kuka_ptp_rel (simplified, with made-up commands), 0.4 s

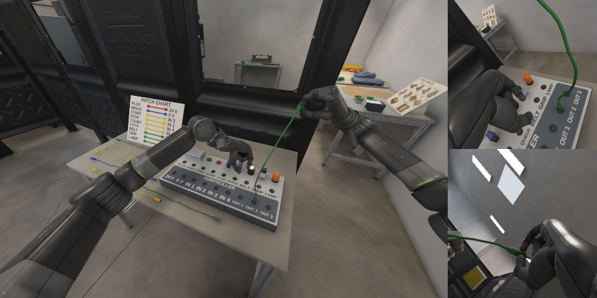R joints 73 53 -58 70 11 70 65, 544 -226 1217, 35 93 -8, -34 21 92, 2, tips 18 34 107, 19 56 108, 7 45 62, -10 43 56, -22 42 51. L joints 74 16 -60 84 83 -68 -2, 502 -75 990, -14 -21 -97, -44 89 -13, 13, tips 15 -27 124, 15 -66 125, 6 -44 74, -10 -41 66, -22 -39 59. Torso joints 278. Base. Head 0 34. Camera 108 -3 1382, 79 0 -61, 0 -100 0

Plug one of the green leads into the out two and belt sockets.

R: PTP_REL {A1 4.05, A2 -0.93, A3 -7.47, A4 -0.14, A5 -4.36, A6 -3.70, A7 16.37}
R: GRIP(0.2)
L: PTP_REL {A1 1.14, A2 4.89, A3 6.41, A4 7.04, A5 -0.54, A6 5.79, A7 -14.13}
